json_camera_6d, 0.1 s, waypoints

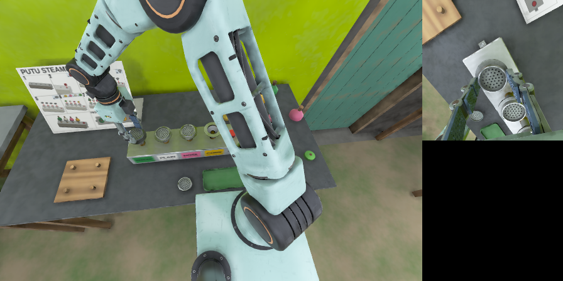R -291 -34 658, 0 50 87, 15 -86 49, 56. Base. Head -4 60. Camera 1530, 0 -50 -87
{"arm": {"position": [-0.291, -0.034, 0.658], "rotation": [-0.989, -0.129, 0.076, 0.150, -0.857, 0.494], "gripper": 0.056}, "base": [0.000, 0.000, 0.000], "head": [-0.078, 1.050]}

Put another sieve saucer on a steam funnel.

{"arm": {"position": [-0.291, -0.031, 0.662], "rotation": [-0.988, -0.134, 0.072, 0.152, -0.857, 0.492], "gripper": 0.055}, "base": [-0.001, 0.000, -0.001], "head": [-0.078, 1.050]}
